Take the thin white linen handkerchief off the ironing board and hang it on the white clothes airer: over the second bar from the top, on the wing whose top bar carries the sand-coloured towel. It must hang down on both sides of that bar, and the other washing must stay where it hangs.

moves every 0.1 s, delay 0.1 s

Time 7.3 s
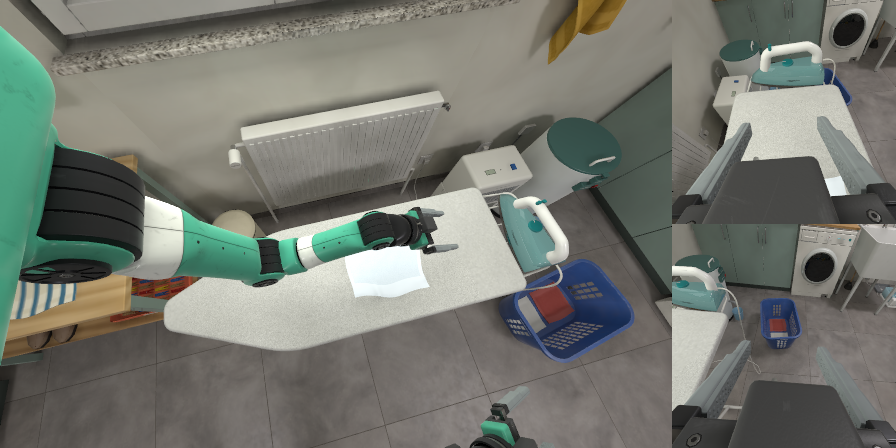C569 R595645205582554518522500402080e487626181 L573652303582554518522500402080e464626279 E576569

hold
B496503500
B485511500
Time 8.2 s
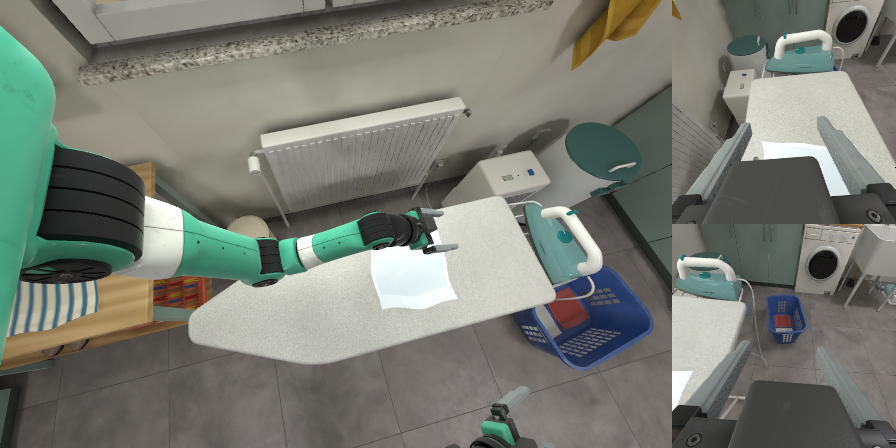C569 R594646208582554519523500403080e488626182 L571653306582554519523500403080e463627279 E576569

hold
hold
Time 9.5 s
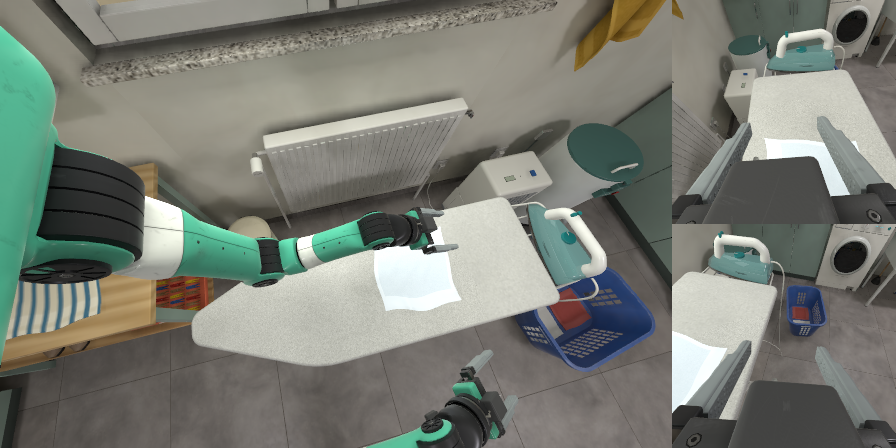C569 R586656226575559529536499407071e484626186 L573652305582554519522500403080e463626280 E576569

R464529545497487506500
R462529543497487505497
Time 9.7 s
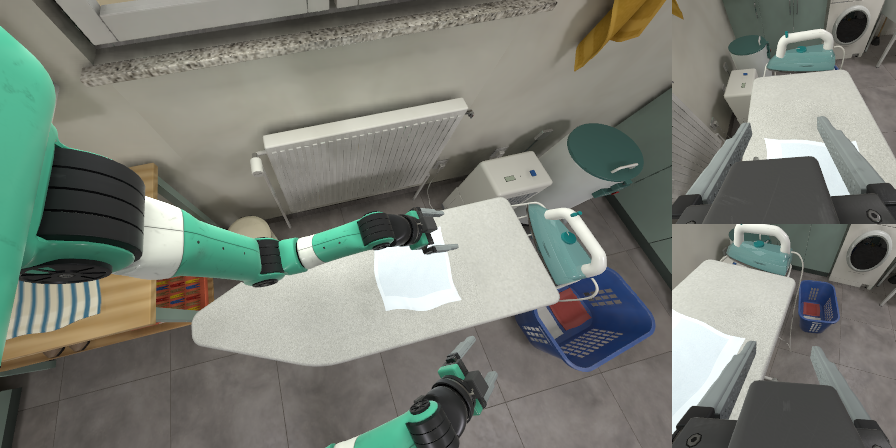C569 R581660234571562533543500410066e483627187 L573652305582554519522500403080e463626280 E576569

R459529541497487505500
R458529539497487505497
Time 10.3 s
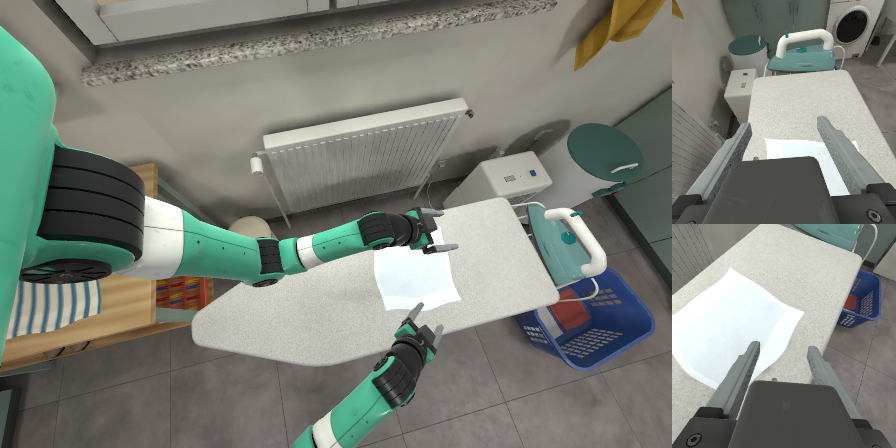C569 R560676255556571544562500422057e478627190 L573652305582554519522500403080e463626280 E576569

R460533523494489506500
R472537516493492508497
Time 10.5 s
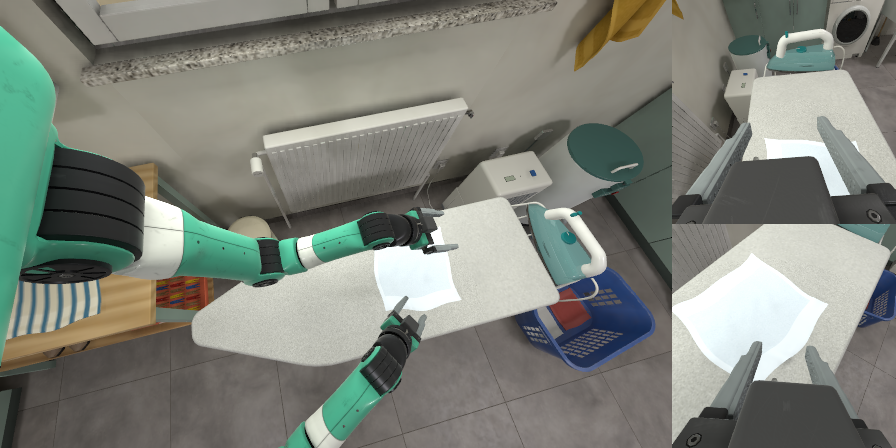C569 R551681261550573546568499427052e476628191 L573652305582554519522500403080e463626280 E576569

R484535509492495508500
R493530503493498508500
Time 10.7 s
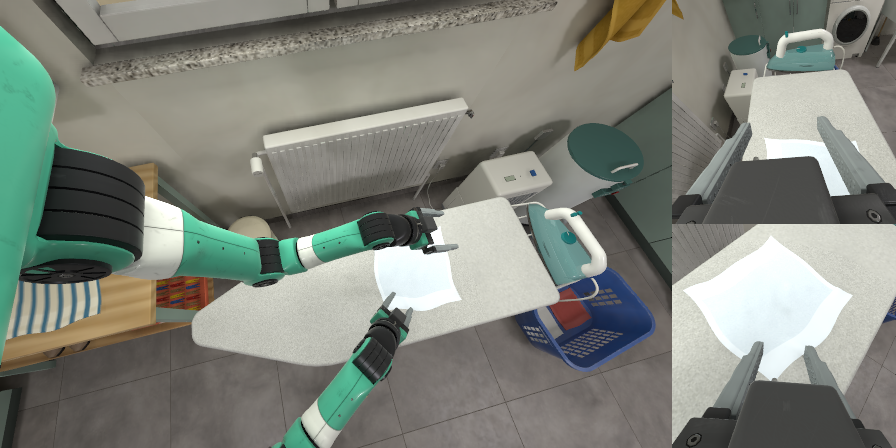C569 R546687264545577546572499431049e477627193 L573652305582554519522500403080e463626280 E576569

R497518501
hold
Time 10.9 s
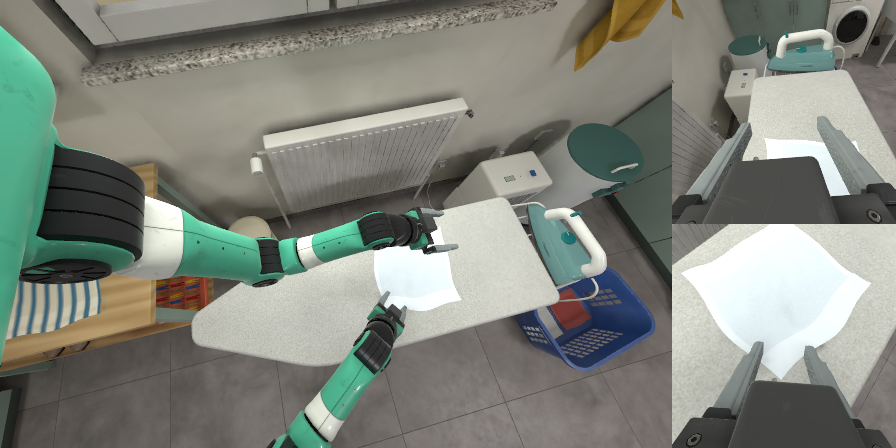C569 R544693265540581543573500432049e479626196 L573652305582554519522500403080e463626280 E576569

R500502500499500501500
hold
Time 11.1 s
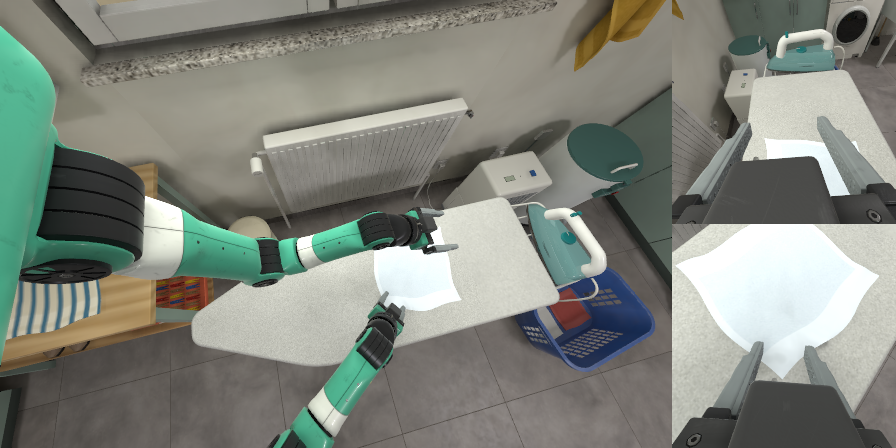C569 R544695265538582542573500432049e481625197 L573652305582554519522500403080e463626280 E576569

hold
hold
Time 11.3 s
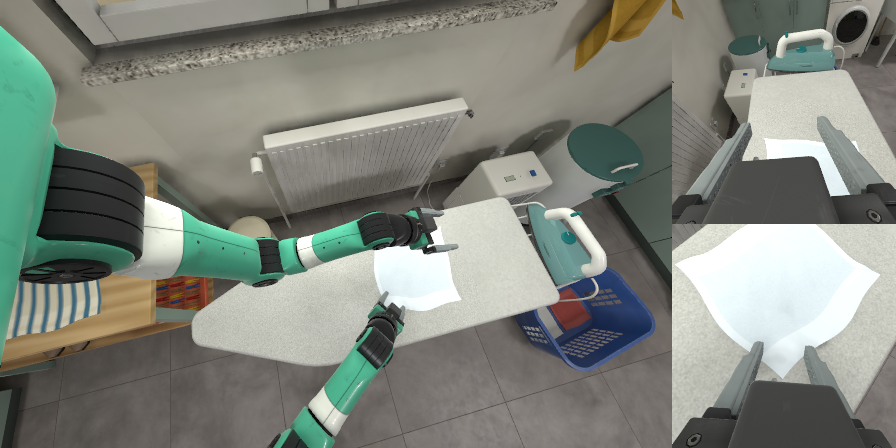C569 R544695265538583541573500432049e481625197 L573652305582554519522500403080e463626280 E576569

R500501502
R501502504
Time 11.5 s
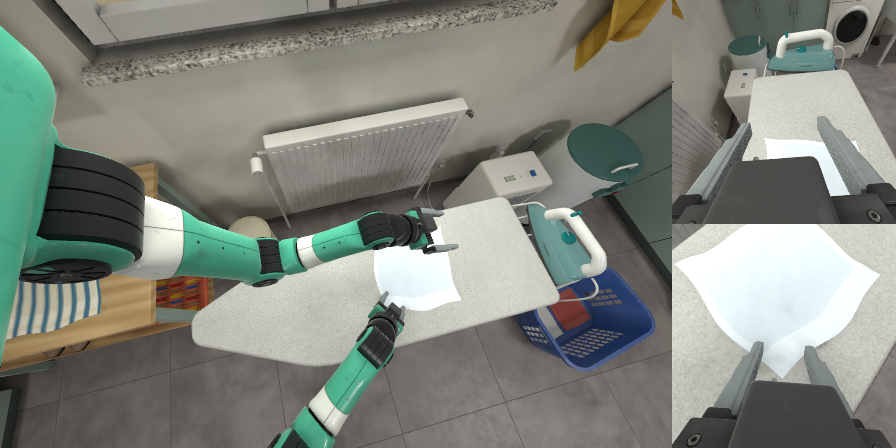C569 R544695265538583541573500432049e481625197 L573652305582554519522500403080e463626280 E576569

R502503506
R503504506
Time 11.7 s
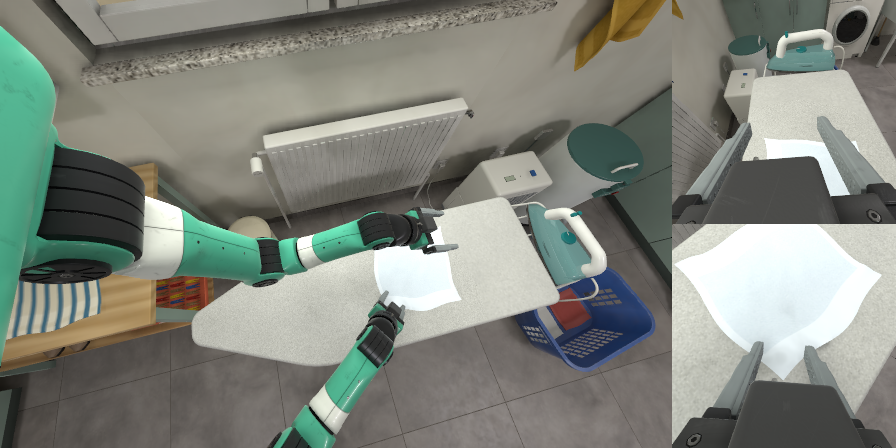C569 R544696266538583541573500432049e481625198 L573652305582554519522500403080e463626280 E576569

R502505504500499500500
R501506502
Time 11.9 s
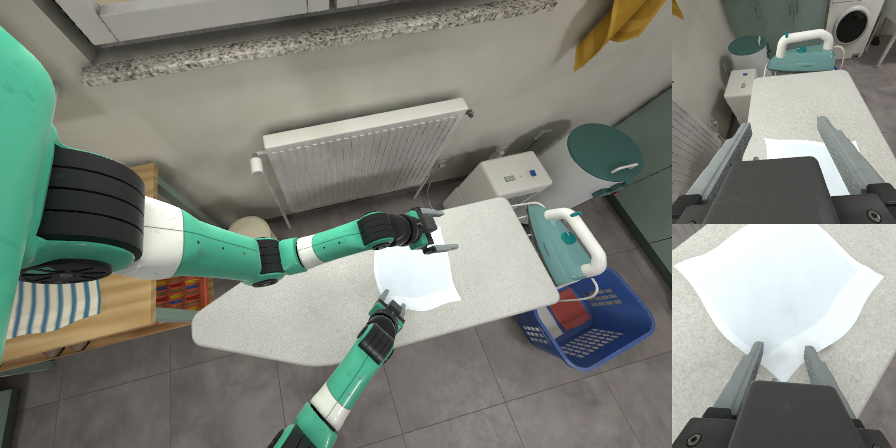C569 R544697267538583541573500432049e482624199 L573652305582554519522500403080e463626280 E576569

R500506500
R500507500
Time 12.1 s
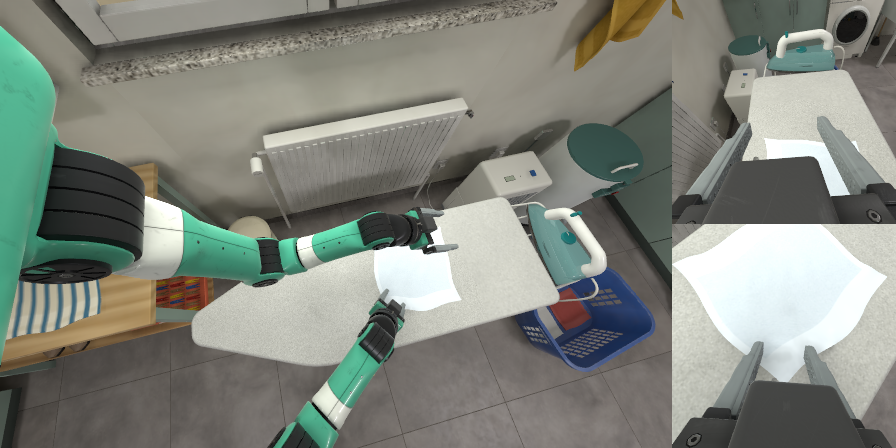C569 R545698267538583541574500433049e483624200 L573652305582554519522500403080e463626280 E576569

R500507500
R500507500
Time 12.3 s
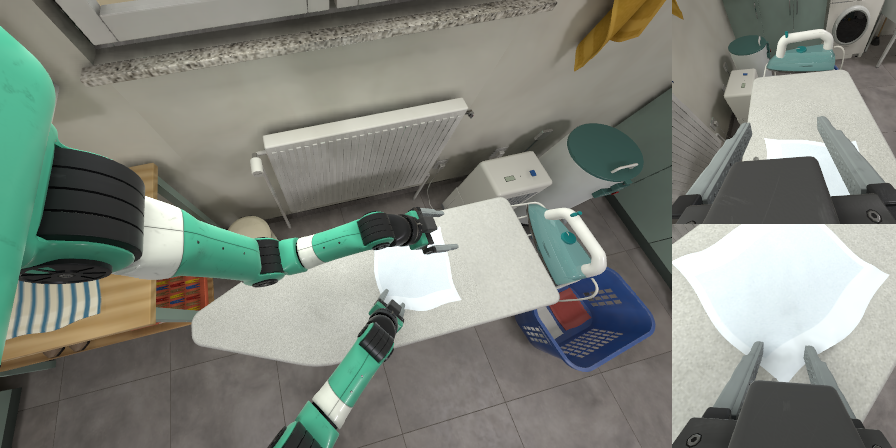C569 R545699267538583541574500433049e483623200 L573652305582554519522500403080e463626280 E576569

R500507500
R500507500
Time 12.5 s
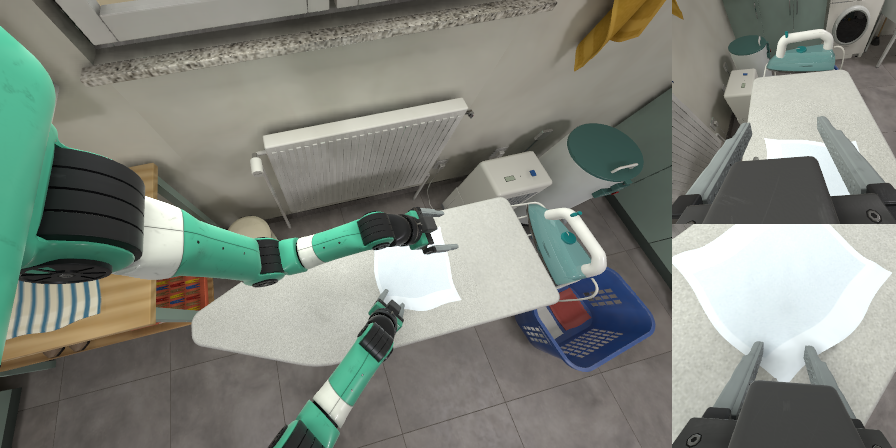C569 R545700267538583541574500433049e484623201 L573652305582554519522500403080e463626280 E576569

R500500500
hold
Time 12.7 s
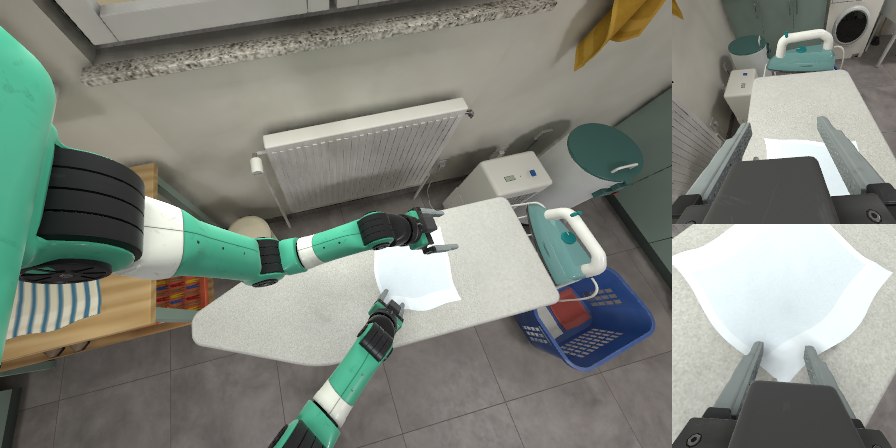C569 R545700267538583542574500433049e484623201 L573652305582554519522500403080e463626280 E576569

hold
hold
hold
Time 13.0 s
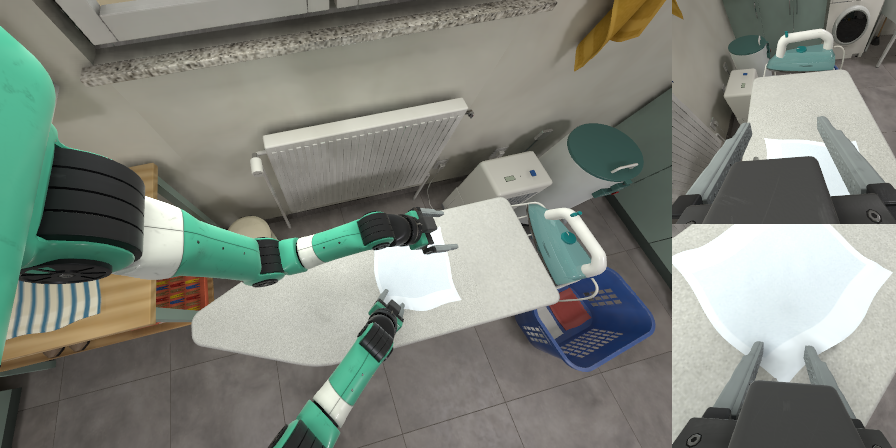C569 R545700267538583541574500433049e484623201 L573652305582554519522500403080e463626280 E576569

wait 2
R500501499
R500502499500500500490
R500503499500500500490
R500503499500500500490
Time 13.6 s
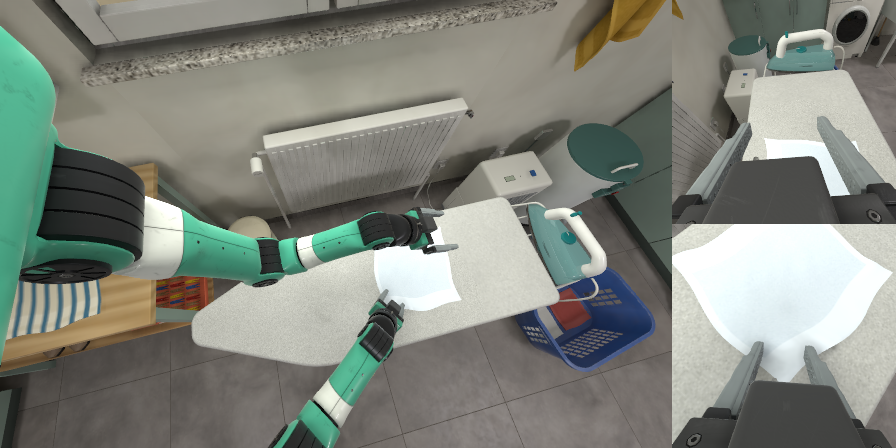C569 R545700267538583542574500433049e484623201 L573652305582554519522500403080e463626280 E576569

R499503500500500500490
R499503500499500500490
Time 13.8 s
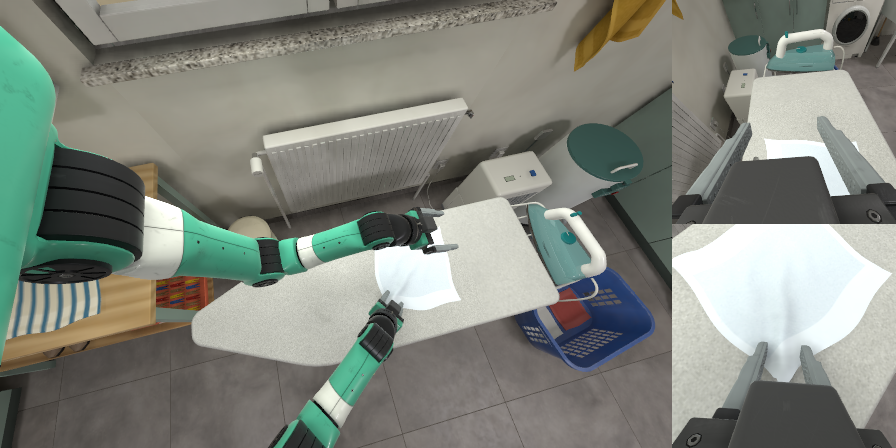C569 R545700267538583542574500433040e484623201 L573652305582554519522500403080e463626280 E576569

R499503499499500501490
R499503499499500501490
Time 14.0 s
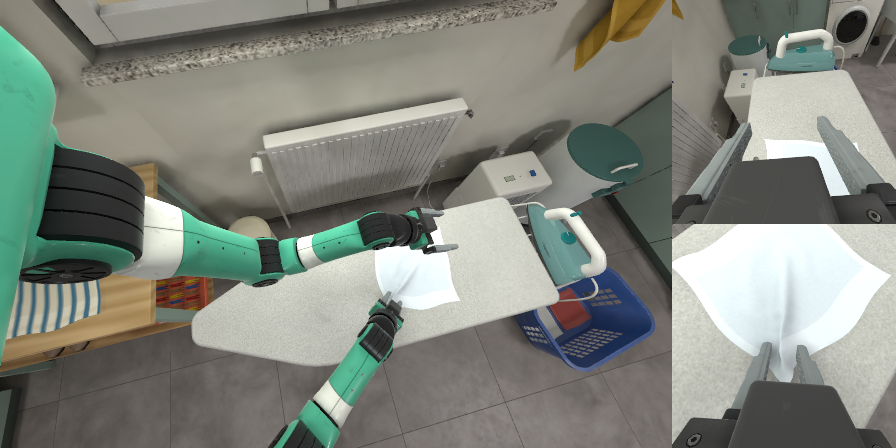C569 R545700267538582542574500433030e484623201 L573652305582554519522500403080e463626280 E576569

R499503498500500501504
hold
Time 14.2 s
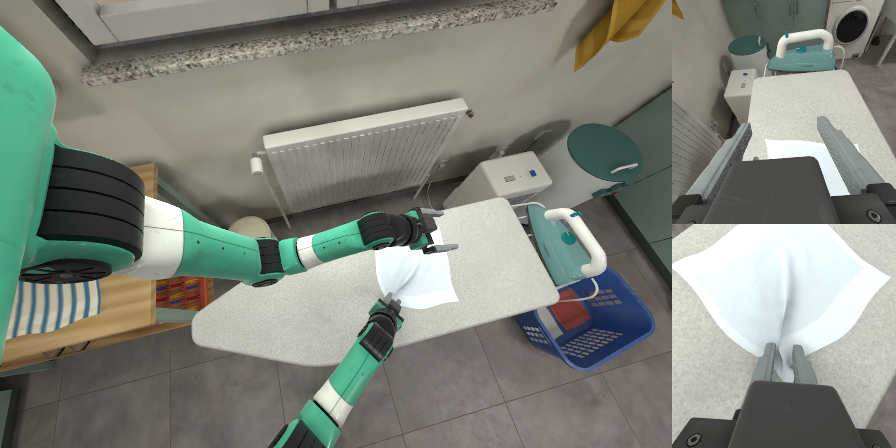C569 R545700267538583542574500433020e484623201 L573652305582554519522500403080e463626280 E576569

hold
R499503498499500500490
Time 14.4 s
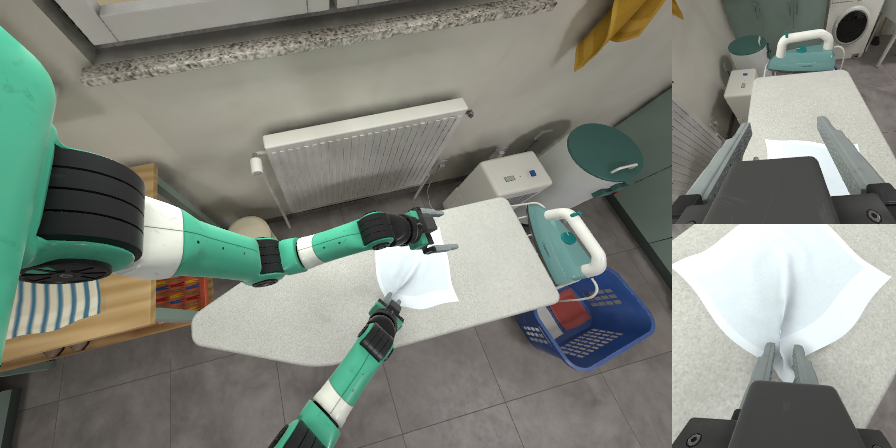C569 R545700267538583542574501433024e484623201 L573652305582554519522500403080e463626280 E576569

R499503498499500500490
R499503499499500500490
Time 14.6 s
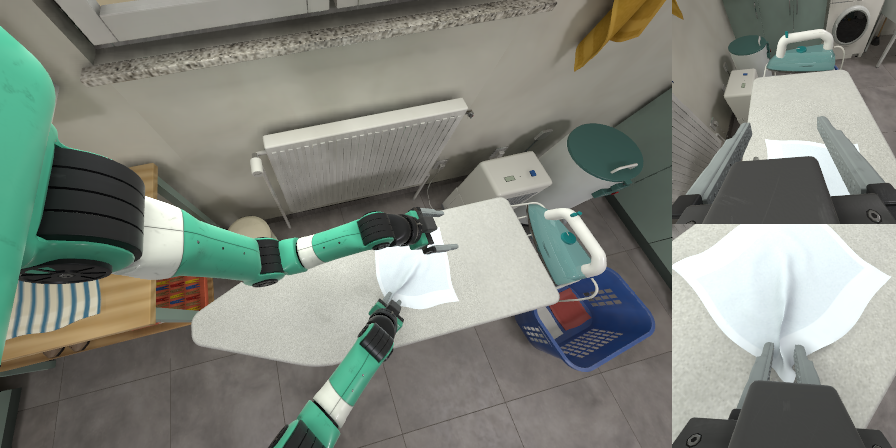C569 R545700267538583542574500433022e484623201 L573652305582554519522500403080e463626280 E576569

R499503499499500500493
R499503499499500501493
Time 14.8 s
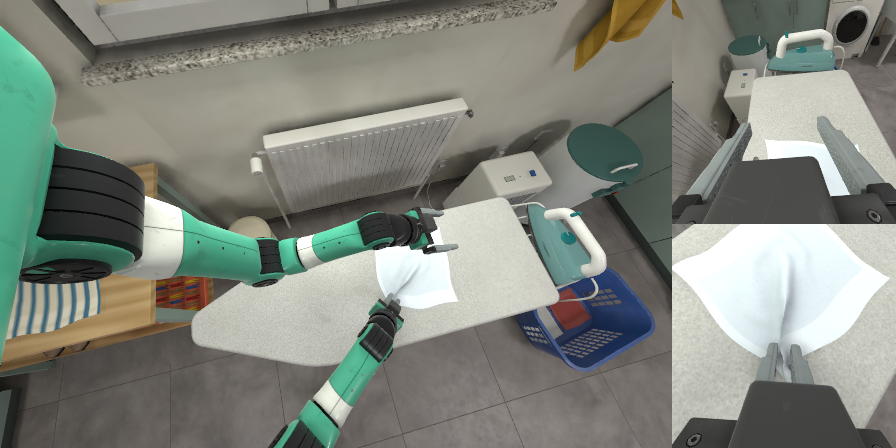C569 R545700267538582542574500433014e484623201 L573652305582554519522500403080e463626280 E576569

R499503499499500501493
R499503498500500501495
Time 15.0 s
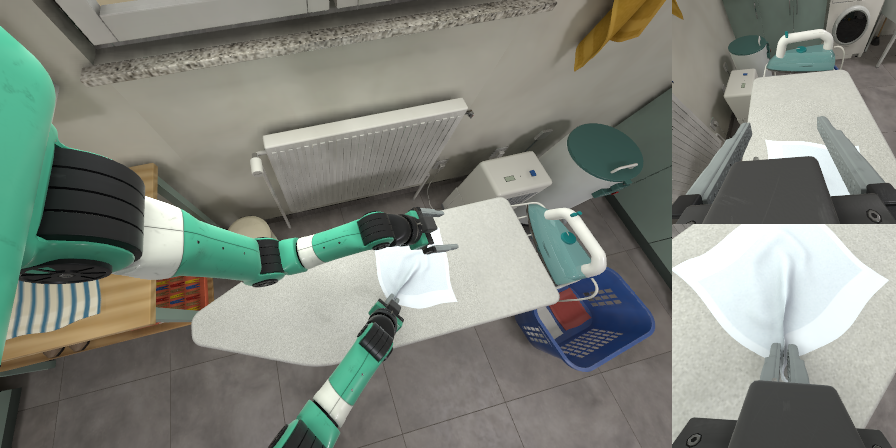C569 R545700267538583542574500433006e484623201 L573652305582554519522500403080e463626280 E576569

hold
hold
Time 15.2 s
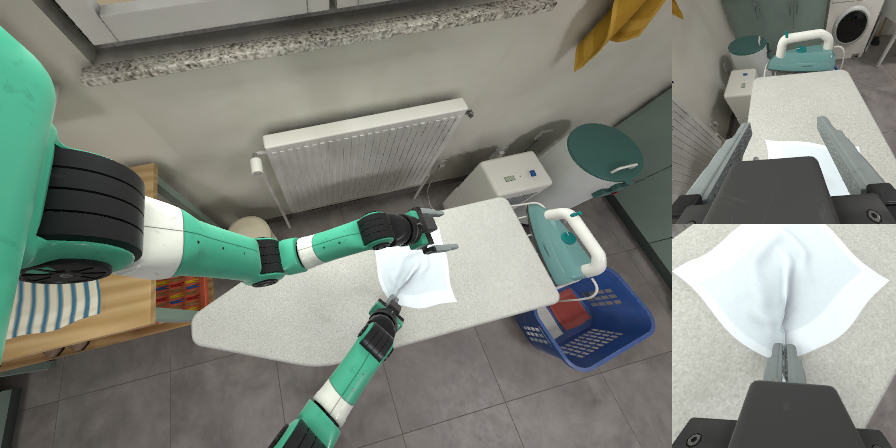C569 R545700267538583542574500433002e484623201 L573652305582554519522500403080e463626280 E576569

R499503499499500500500
hold
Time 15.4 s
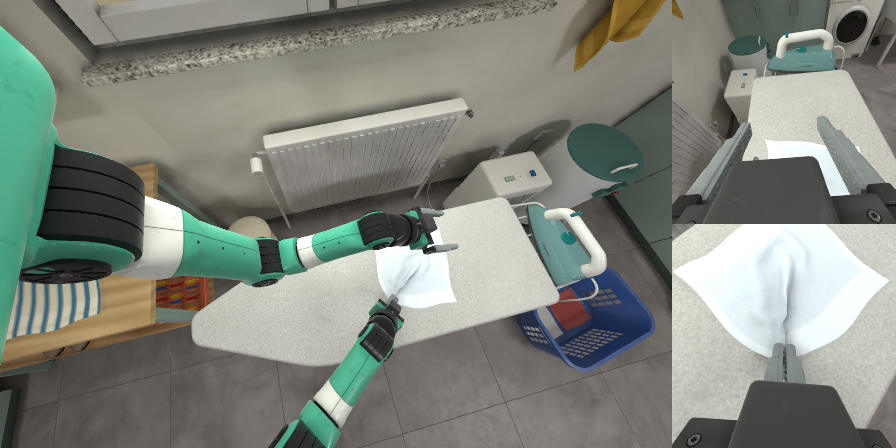C569 R545700267538582542574501433002e484623201 L573652305582554519522500403080e463626280 E576569

hold
hold
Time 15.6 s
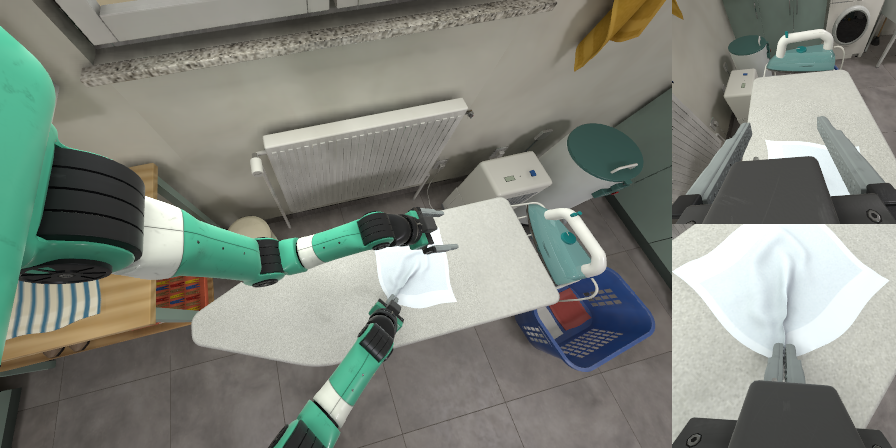C569 R545700267538583542574500433002e484623201 L573652305582554519522500403080e463626280 E576569

R505492494501502499500
R511481490503504497500
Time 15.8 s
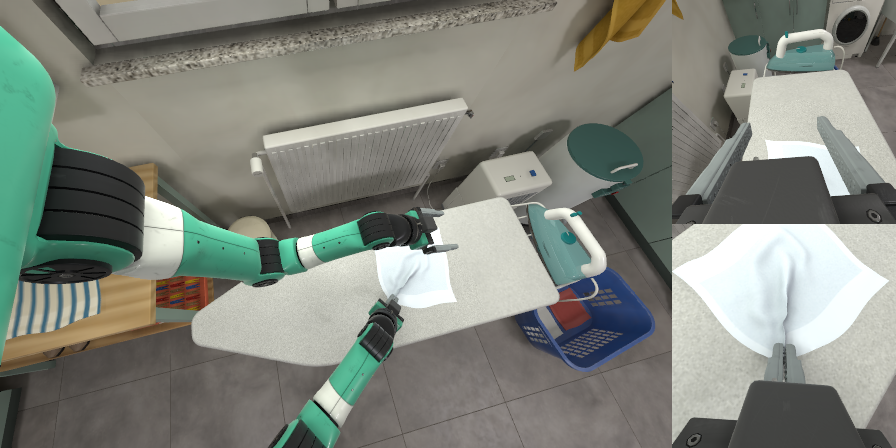C569 R545700267538583542574500433002e484623201 L573652305582554519522500403080e463626280 E576569

R520466486506506494500
R524458484507507492500
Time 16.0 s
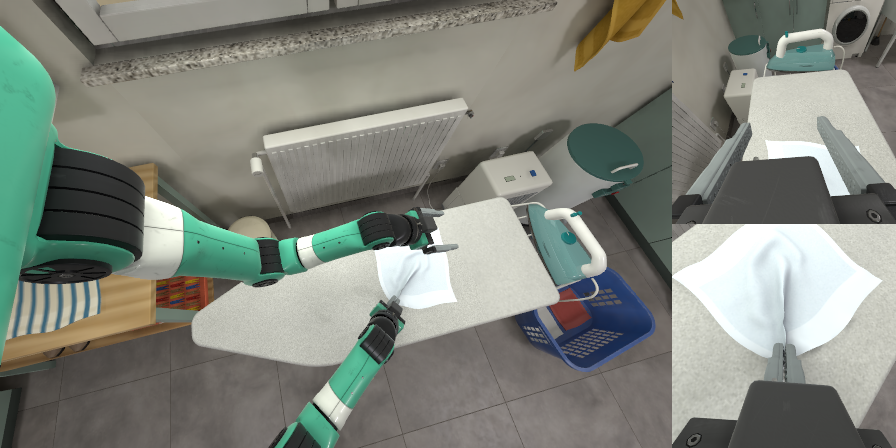C569 R546702266539582542574500432002e483628198 L572656305582554520523500403080e463631279 E576569

R527453483508507491500
R526452481508508491500
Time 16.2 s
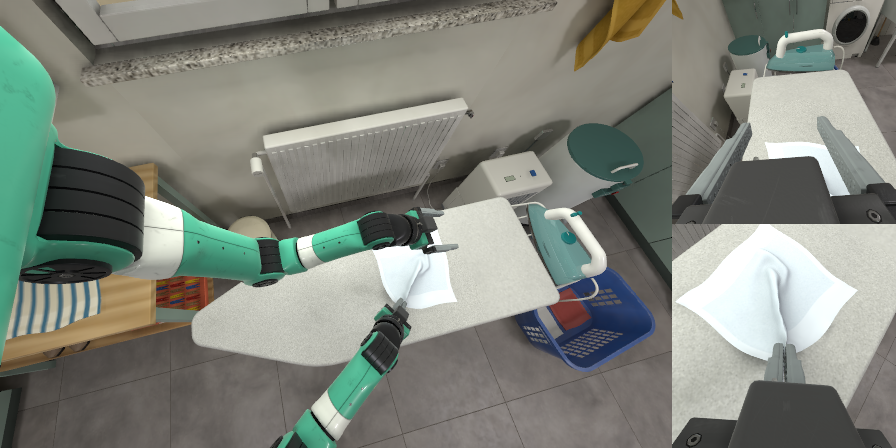C569 R550695263544578544571500429002e481630195 L572656305582554520523500403080e463631279 E576569

R523451479508508490500
R518450475508508489500
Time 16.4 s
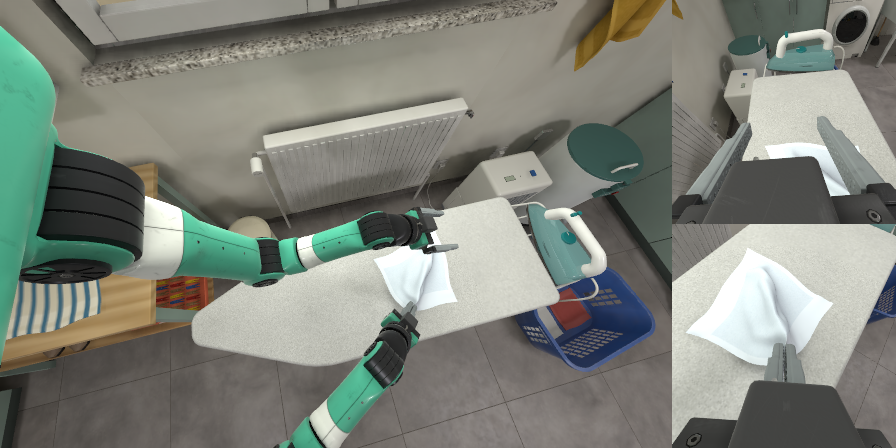C569 R555682260550574545567500426002e479627192 L573652305582554519522500402080e463626280 E576569

R508449469509508487500
R499448463509508485500
